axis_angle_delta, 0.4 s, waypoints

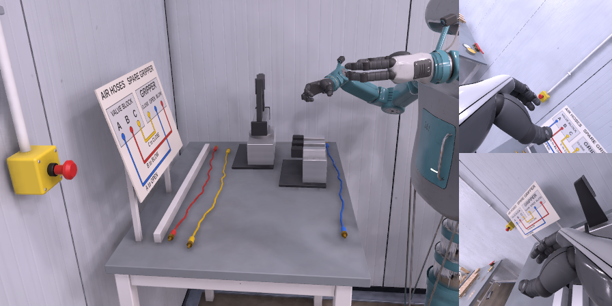R 417 -249 1172, 4 99 -11, 99 -5 -10, 45, tips 15 17 124, 21 77 126, 4 77 125. L 465 297 1363, 79 -61 -6, -61 -79 4, 45, tips 15 -17 124, 21 -77 126, 4 -77 125. Base. Camera 735 1157 1520, 0 -93 -36, -100 2 -5

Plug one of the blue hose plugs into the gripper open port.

right position: -2.7 -6.0 -5.7; rotation: -1.00 0.03 0.09 19.2; gripper: 2.8; thumb: 0.0 0.8 0.0; index: 0.0 -1.0 0.0; middle: 0.0 -0.9 0.0
left position: 0.0 0.0 0.0; rotation: 0.07 -0.50 0.87 0.1; gripper: 2.8; thumb: 0.0 -0.8 0.0; index: 0.0 1.0 0.0; middle: 0.0 0.9 0.0
base: 0.0 0.0 0.0
